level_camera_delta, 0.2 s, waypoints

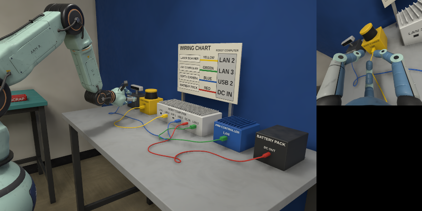R -149 259 1226, 51 20 84, 25 90 -36, 25, tips 0 -21 146, 17 10 146, -18 11 147. Base. Camera 381, 0 24 97, 100 0 0

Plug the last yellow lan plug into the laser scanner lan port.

R480481487500500500501t500500500i501500500m500500500 B500500500
